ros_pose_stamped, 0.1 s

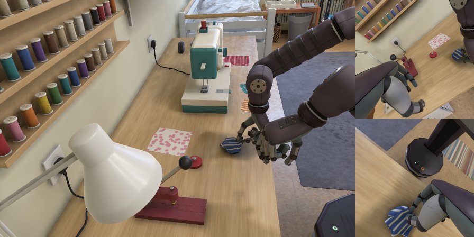R 648 20 36, 57 0 -82, -82 0 -57, 0, tips 15 26 140, 17 41 141, 7 38 65, -9 37 57, -23 35 52. L 568 260 165, 0 0 -100, -100 0 0, 20, tips 15 -16 140, 15 -67 140, 6 -35 80, -9 -32 70, -22 -32 62. Camera 677 841 674, 20 -81 -55, -98 -19 -8
right_pose: {position: {x: 0.6477, y: 0.0200, z: 0.0365}, orientation: {x: -0.674, y: 0.675, z: -0.212, w: 0.213}}
right_gripper: {position: 0.0000}
right_thumb: {thumb_x: 0.0154, thumb_y: 0.0264, thumb_z: 0.1398}
right_index: {index_x: 0.0168, index_y: 0.0412, index_z: 0.1406}
right_middle: {middle_x: 0.0065, middle_y: 0.0381, middle_z: 0.0653}
right_ring: {ring_x: -0.0089, ring_y: 0.0367, ring_z: 0.0570}
right_little: {little_x: -0.0228, little_y: 0.0352, little_z: 0.0522}
left_pose: {position: {x: 0.5682, y: 0.2595, z: 0.1654}, orientation: {x: 0.706, y: -0.708, z: 0.002, w: 0.001}}
left_gripper: {position: 0.0198}
left_thumb: {thumb_x: 0.0147, thumb_y: -0.0163, thumb_z: 0.1395}
left_index: {index_x: 0.0149, index_y: -0.0673, index_z: 0.1404}
left_middle: {middle_x: 0.0061, middle_y: -0.0349, middle_z: 0.0799}
left_ring: {ring_x: -0.0085, ring_y: -0.0323, ring_z: 0.0699}
left_little: {little_x: -0.0222, little_y: -0.0319, little_z: 0.0624}

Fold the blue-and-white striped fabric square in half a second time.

right_pose: {position: {x: 0.6242, y: 0.0199, z: 0.0296}, orientation: {x: -0.674, y: 0.675, z: -0.212, w: 0.211}}
right_thumb: {thumb_x: 0.0157, thumb_y: 0.0364, thumb_z: 0.1376}
right_index: {index_x: 0.0178, index_y: 0.0316, index_z: 0.1360}
right_middle: {middle_x: 0.0065, middle_y: 0.0381, middle_z: 0.0651}
right_ring: {ring_x: -0.0088, ring_y: 0.0367, ring_z: 0.0570}
right_little: {little_x: -0.0231, little_y: 0.0346, little_z: 0.0523}
left_pose: {position: {x: 0.5683, y: 0.2594, z: 0.1654}, orientation: {x: 0.706, y: -0.709, z: 0.002, w: 0.001}}
left_gripper: {position: 0.0197}
left_thumb: {thumb_x: 0.0148, thumb_y: -0.0162, thumb_z: 0.1396}
left_index: {index_x: 0.0148, index_y: -0.0671, index_z: 0.1404}
left_middle: {middle_x: 0.0061, middle_y: -0.0349, middle_z: 0.0800}
left_ring: {ring_x: -0.0086, ring_y: -0.0326, ring_z: 0.0699}
